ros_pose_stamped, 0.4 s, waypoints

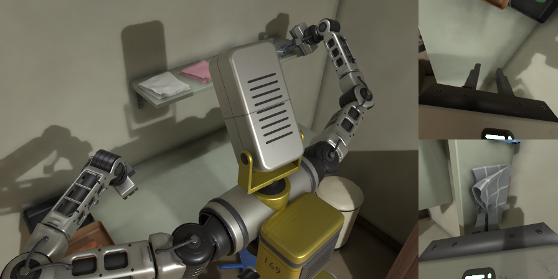R 503 -615 390, 82 2 -58, 55 27 79, 3. L 406 190 201, 39 -33 -86, 92 9 38, 35. Base. Camera -303 468 917, 61 -52 -60, -65 -76 0
right_pose: {position: {x: 0.5031, y: -0.6153, z: 0.3900}, orientation: {x: 0.532, y: 0.710, z: 0.287, w: 0.361}}
right_gripper: {position: 0.0034}
left_pose: {position: {x: 0.4057, y: 0.1899, z: 0.2007}, orientation: {x: 0.674, y: 0.690, z: 0.018, w: 0.265}}
left_gripper: {position: 0.0348}
base: {forward: 0.0000, left: 0.0000, turn_left: 0.000}

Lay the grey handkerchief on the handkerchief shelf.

right_pose: {position: {x: 0.5061, y: -0.6136, z: 0.3986}, orientation: {x: 0.532, y: 0.711, z: 0.286, w: 0.360}}
right_gripper: {position: 0.0142}
left_pose: {position: {x: 0.4058, y: 0.1899, z: 0.2007}, orientation: {x: 0.674, y: 0.690, z: 0.018, w: 0.265}}
